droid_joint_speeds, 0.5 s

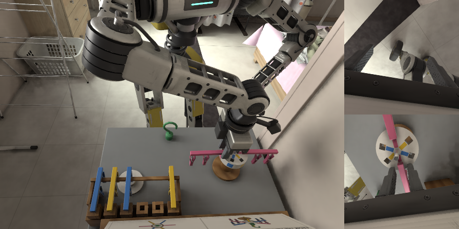R joints 98 22 -113 94 -83 70 2, 444 -69 916, 0 0 -100, 93 -37 0, 24. L joints 48 54 -117 108 -147 48 -82, 219 250 642, 0 0 -100, 26 -97 0, 110. Torso joints 434. Base. Camera 642 -372 1405, -57 34 -74, 43 90 7

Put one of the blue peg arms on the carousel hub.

[0.17, 0.16, 0.01, 0.11, 0.12, 0.09, 0.17, 0.78, 0.00, 0.00, 0.00, -0.01, 0.00, 0.00, 0.00, 0.00, 0.002, 0.000, 0.000, 0.000]
